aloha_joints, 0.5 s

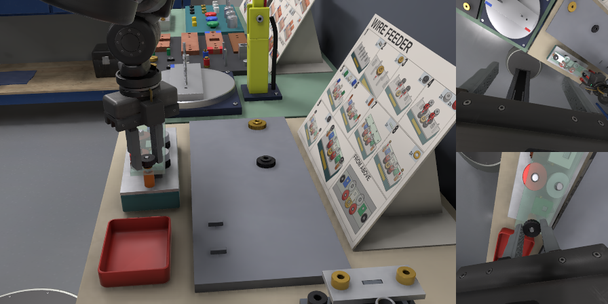R joints 76 61 -99 130 -78 -19 -128, 346 -365 99, 0 0 -100, 97 26 0, 29. L joints 143 -4 -120 95 -50 49 -167, 457 -10 447, 0 0 -100, 0 -100 0, 110. Torso joints 856. Camera 196 -1110 504, 33 82 -47, 93 -38 -2
[2.490, -0.071, -2.094, 1.664, -0.865, 0.860, -2.909, 1.00, 1.330, 1.073, -1.731, 2.278, -1.359, -0.324, -2.226, 0.26, 0.856]

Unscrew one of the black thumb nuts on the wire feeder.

[2.490, -0.072, -2.094, 1.663, -0.865, 0.860, -2.909, 1.00, 1.323, 1.074, -1.722, 2.276, -1.364, -0.325, -2.548, 0.23, 0.856]
